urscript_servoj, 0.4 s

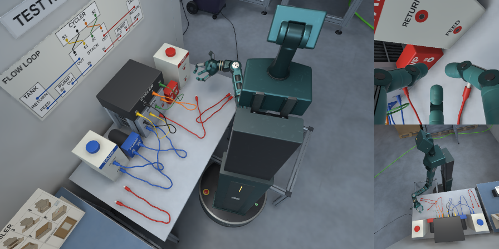R joints -21 18 92 82 -70 116, 442 365 985, -5 76 -65, -6 -65 -76, 27, tips 0 -22 152, 19 11 152, -19 11 152. Torso joints 705. Base. Camera -508 115 2055, 47 18 -86, 25 -97 -6
servoj([-0.3692, 0.3119, 1.6017, 1.4346, -1.2274, 2.0203])
rq_move(208)
set_thumb([0.000, -0.022, 0.152])
set_index([0.019, 0.011, 0.152])
set_middle([-0.019, 0.011, 0.152])
set_torso([0.705])
set_base([0.000, 0.000, 0.0000])

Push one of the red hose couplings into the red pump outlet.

servoj([-0.4764, 0.4010, 1.6182, 1.1570, -1.5626, 1.9780])
rq_move(205)
set_thumb([0.000, -0.023, 0.152])
set_index([0.020, 0.012, 0.152])
set_base([0.000, 0.000, 0.0001])
